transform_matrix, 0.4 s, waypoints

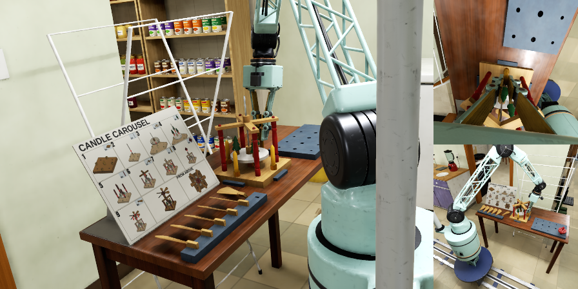R 420 -627 113, 5 21 -98, -98 22 0, 12. Base. Camera -14 801 579, 37 -87 -31, -93 -36 -11
matrix: -0.212 -0.976 0.049 0.420 -0.953 0.217 0.209 -0.627 -0.214 -0.002 -0.977 0.113; gripper: 0.012
base: 0.000 0.000 0.000

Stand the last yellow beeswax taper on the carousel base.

matrix: -0.211 -0.976 0.051 0.420 -0.955 0.217 0.204 -0.627 -0.210 -0.005 -0.978 0.102; gripper: 0.000
base: 0.000 0.000 0.001
